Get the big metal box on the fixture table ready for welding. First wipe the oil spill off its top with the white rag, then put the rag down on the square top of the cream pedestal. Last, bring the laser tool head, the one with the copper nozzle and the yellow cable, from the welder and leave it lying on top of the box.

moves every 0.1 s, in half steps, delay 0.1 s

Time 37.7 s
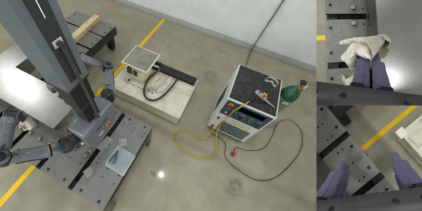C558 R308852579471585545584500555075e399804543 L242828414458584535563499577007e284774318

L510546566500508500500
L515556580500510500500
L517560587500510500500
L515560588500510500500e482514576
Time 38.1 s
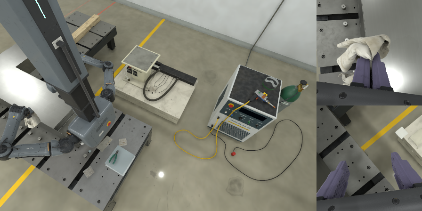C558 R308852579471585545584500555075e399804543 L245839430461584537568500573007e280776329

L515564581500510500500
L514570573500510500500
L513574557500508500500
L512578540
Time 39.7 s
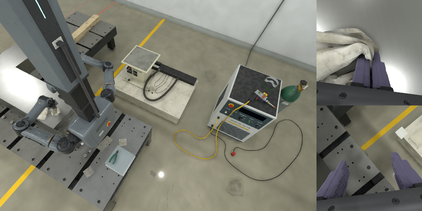C558 R308852579471585545584500555075e399804543 L263875475464585539574500567007e278794376

L424506488e494500483
L428506455
L445506432
L468506420
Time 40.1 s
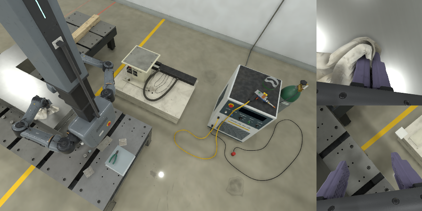C558 R308852579471585545584500555075e399804543 L248875472464584540574499567007e277794374

L499506418
L525506424
L552506455
L570506489
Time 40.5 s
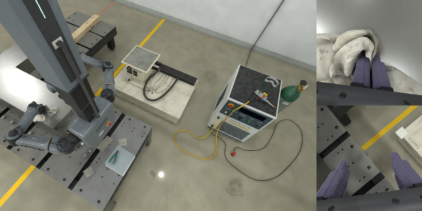C558 R308852579471585545584500555075e399804543 L250875456463584540574500568007e274793358

L570506527
L559506554e511496564
L542506572e516500579
L521506580499502498500e520504576
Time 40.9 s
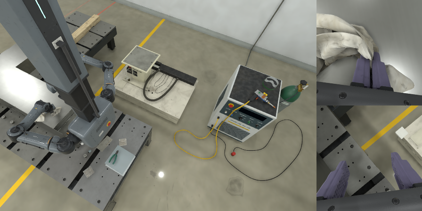C558 R308852579471585545584500555075e399804543 L262875462462584539573501568007e275792365

L497506584
L468504579
R503494508500500500500 L442506535
L428506489
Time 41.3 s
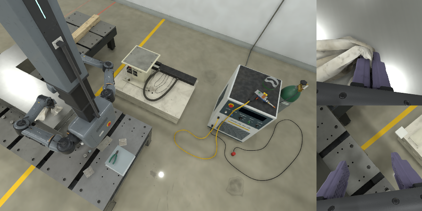C558 R309852579471585545584500555075e399804543 L259875476465585539574500567007e279793378

R497500499 L432506449
L450506428
L479506420
L505506422
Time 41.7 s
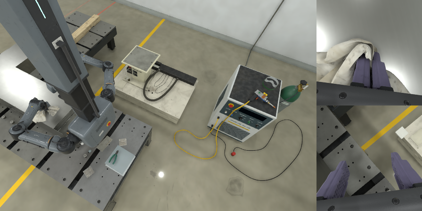C558 R308852579471585544584500555075e399804543 L248875465464584541574499567007e276794368

L534506446
L559506480e500490494
L565506522
L556506553
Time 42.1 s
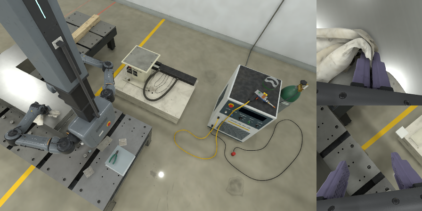C558 R308852579471585544584500555075e399804543 L256875457464584540574500567007e274792358

L541506571
L524506576
L492504564
L462504543
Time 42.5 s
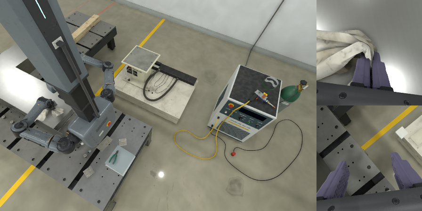C558 R308852579471585544584500555075e399804543 L263875472464584540574500567007e277793373

L444504498
L441504457
L449506431e482494434
L467506421
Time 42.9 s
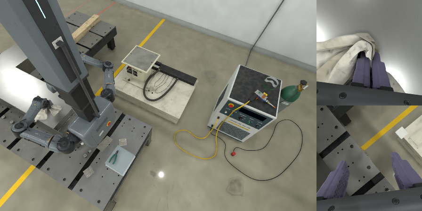C558 R308851579471585544584500555075e399804543 L252875470464584540574499567007e277794373

L493506424
L519506439
L539506485
L548506534
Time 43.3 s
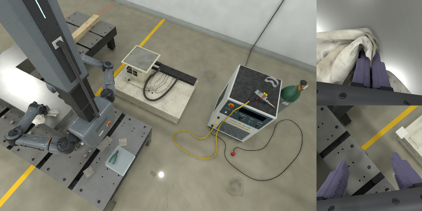C558 R308852579471585544584500555075e399804543 L252875457464584541574500567007e274793358

L548506566
L540506575
L519506568
L495506553e516504554
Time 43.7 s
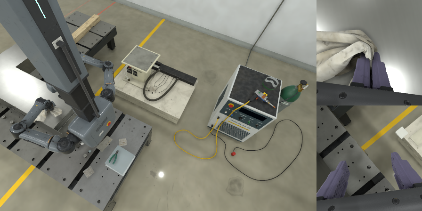C558 R308852579471585544584500555075e399804543 L261875471464584540574500567007e276793371

L472506505e501500504
L456506458e487496456
L452506428
L460504419
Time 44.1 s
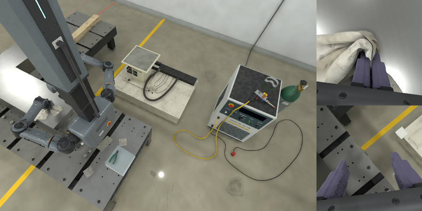C558 R308851579471585544584500555075e399804543 L254875469464584541574499567007e277793372

L477492419
L490476427
L497440448
L500408468
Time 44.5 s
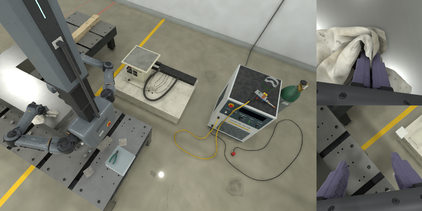C558 R308852579471585544584500555075e399804543 L250871453464584540574500567007e274791356

L500394475
L500394470500498500500e514442466
L496402457500496500500e516448459
L489412443500494500500e517456445
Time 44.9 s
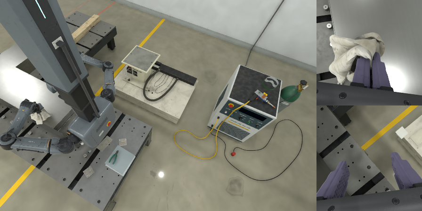C558 R308851579471585544584500555075e399804543 L251848446463584540574500568007e276780347

L483426425500492500500e517470433
L477440415500490500500
L473456408500488500500
L470466407500486500500
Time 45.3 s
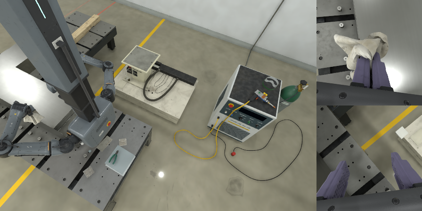C558 R308852579471585544584500555075e399804543 L247833429461584538569500573007e280773332

L475476422500488500500
L483484444500492500500
L491492474
hold
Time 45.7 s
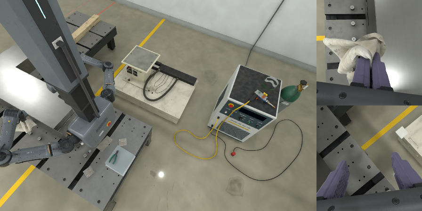C558 R308852579471585544584500555075e399804543 L242828414458584535563499577007e284774318

L498500501
hold
hold
hold
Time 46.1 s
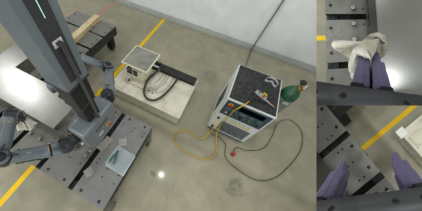C558 R308852579471585544584500555075e399804543 L242828414458584535563500577007e284774318

hold
hold
hold
hold
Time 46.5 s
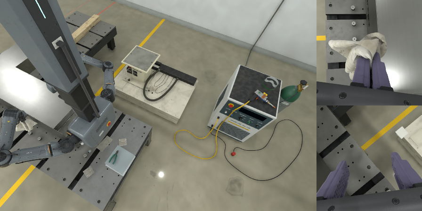C558 R308852579471585544584500555075e399804543 L242828414458584535563500577007e284774318

hold
hold
hold
hold
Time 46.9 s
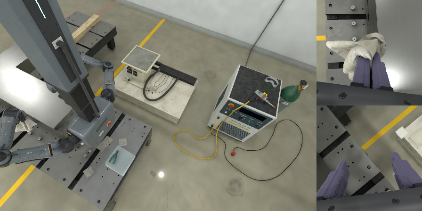C558 R308852579471585544584500555075e399804543 L242828414458584535563500577007e284774318

hold
hold
B501499497
B504495489
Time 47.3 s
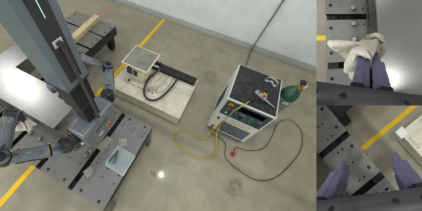C558 R308852579471585544584500555075e399804543 L242828414458584535563500577007e284774318

B507489478
L501500504 B511483468
B514478458
B516474450
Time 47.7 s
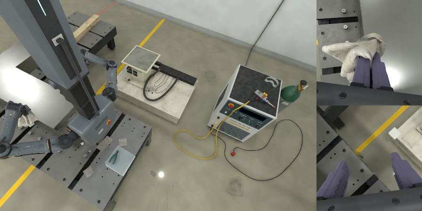C558 R322852592474585547588500548075e407804548 L243828432461584538569500572007e279774330

B518470443
B520467437
B522464431
B523462427
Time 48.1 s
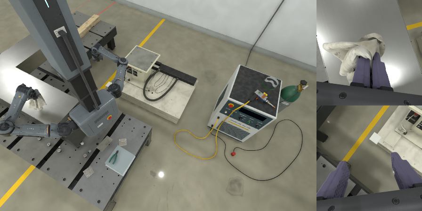C558 R363852622485585551596500528075e441804561 L253828482470584545583500556007e266774379

B523460424
B523459422
B523459422
B523460424
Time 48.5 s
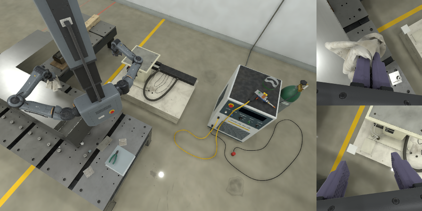C558 R410852642496585553600500508075e468804566 L273828529480584551593500537007e263774418

B523462427
B522464431
B520466436
B518470443
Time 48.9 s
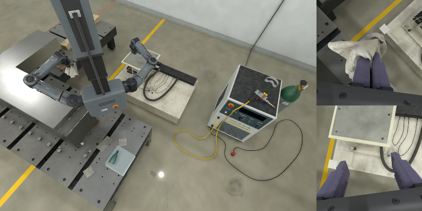C558 R463851652508585553599500485075e504804565 L304828572492584554599500516007e270774467

B516474450
B513479458
R497502499 B510484468
B508489478
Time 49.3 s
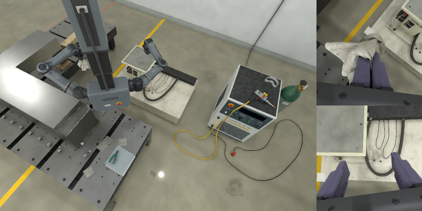C558 R499851652515585551596500471075e528804559 L330828596500584555600500501007e282774500

B505494488
B502498494
B505500492
B511499482
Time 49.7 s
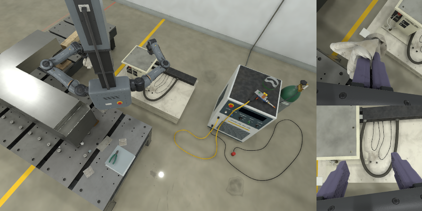C558 R507852651517585550595500468075e534804557 L336828602502584555600500498007e286774509

B518498471
B525497461
B530497453
B535496444
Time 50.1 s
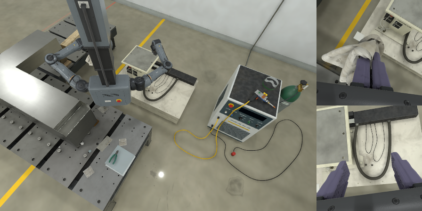C558 R523852650522585548591500458075e540804555 L348828618507584554599500488007e289774527

B538495438
B542494432
B545493428
B547493425
